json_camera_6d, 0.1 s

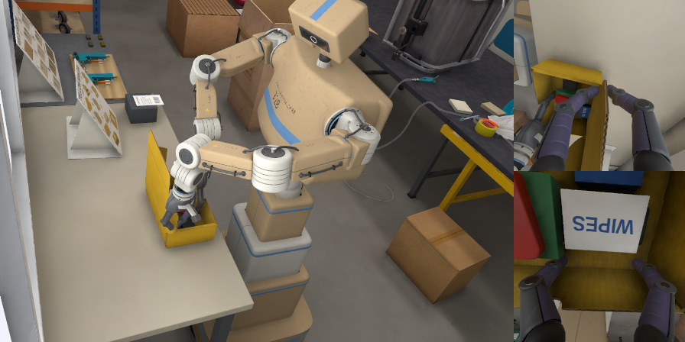R -229 101 1602, -27 76 59, -41 -65 64, 99, tips 0 -57 146, 0 59 146. L -236 155 1325, -26 65 72, -75 33 -57, 7, tips 0 16 147, 0 -8 147. Base. Camera 1942, 21 -75 -62
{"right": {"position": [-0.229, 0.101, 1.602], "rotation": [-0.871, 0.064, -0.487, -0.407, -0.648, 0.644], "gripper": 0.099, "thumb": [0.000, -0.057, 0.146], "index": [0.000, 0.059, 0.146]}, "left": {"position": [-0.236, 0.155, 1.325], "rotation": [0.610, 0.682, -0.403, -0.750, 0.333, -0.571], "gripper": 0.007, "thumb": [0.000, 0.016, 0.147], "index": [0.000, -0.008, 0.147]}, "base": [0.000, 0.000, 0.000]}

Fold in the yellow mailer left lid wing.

{"right": {"position": [-0.231, 0.109, 1.611], "rotation": [-0.871, 0.063, -0.487, -0.406, -0.650, 0.643], "gripper": 0.099, "thumb": [0.000, -0.060, 0.147], "index": [0.000, 0.056, 0.147]}, "left": {"position": [-0.231, 0.148, 1.333], "rotation": [0.707, 0.639, -0.303, -0.643, 0.404, -0.650], "gripper": 0.000, "thumb": [0.000, 0.001, 0.141], "index": [0.000, 0.008, 0.138]}, "base": [0.000, 0.000, 0.000]}
